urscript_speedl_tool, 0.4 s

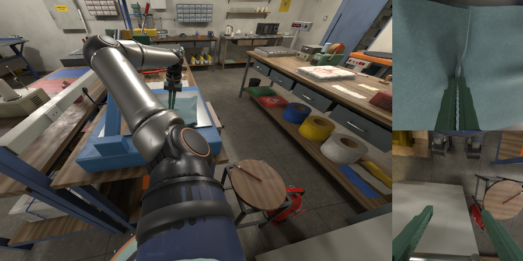R 297 187 -5, 0 100 0, -17 0 99, 80. L -130 366 584, -19 98 -5, -97 -20 -11, 3. Camera 1352, 0 67 74, 100 0 0

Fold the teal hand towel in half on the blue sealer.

speedl(in_tool([0.000, 0.000, 0.000, 0.00, 0.00, 0.00]), a=5) # right
rq_move(0) # right
speedl(in_tool([0.001, -0.033, -0.007, 0.00, 0.00, 0.00]), a=5) # left
rq_move(255) # left
